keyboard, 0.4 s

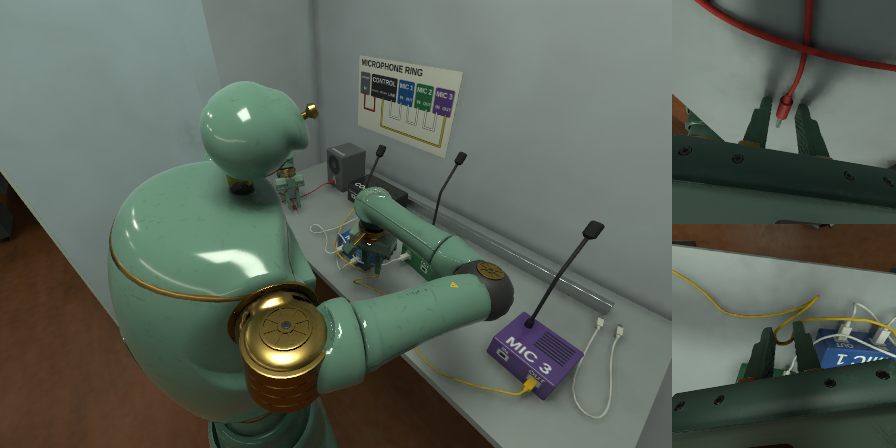R 86 585 584, 4 100 6, -85 1 53, 22. L -187 691 1049, 15 91 -39, 93 0 36, 28. Base. Camera 1507, -1 60 80, 100 2 0

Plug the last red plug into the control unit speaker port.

L> s1 x28
